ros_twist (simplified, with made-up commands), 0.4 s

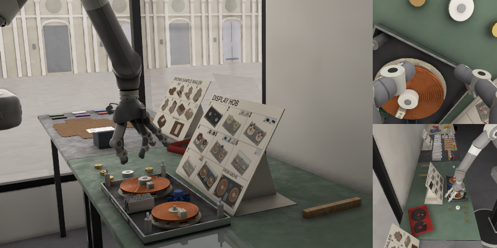R 495 23 947, 1 0 -100, 94 34 0, 51, tips 0 -38 176, 30 121 161, 0 36 178, -30 124 157. Base. Camera -5 -1200 1292, 49 85 -19, 86 -50 -4

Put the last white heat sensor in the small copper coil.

twist: {linear: {x: 0.017, y: 0.182, z: -0.038}, angular: {x: 0.01, y: 0.02, z: 0.72}}
gripper: {position: 0.052}
thumb: {thumb_x: 0.000, thumb_y: 0.000, thumb_z: 0.000}
index: {index_x: 0.000, index_y: -0.005, index_z: 0.004}
middle: {middle_x: 0.000, middle_y: 0.000, middle_z: 0.000}
ring: {ring_x: 0.000, ring_y: 0.000, ring_z: 0.000}
cmd_vel: {linear: {x: 0.000, y: 0.000}, angular: {z: 0.000}}
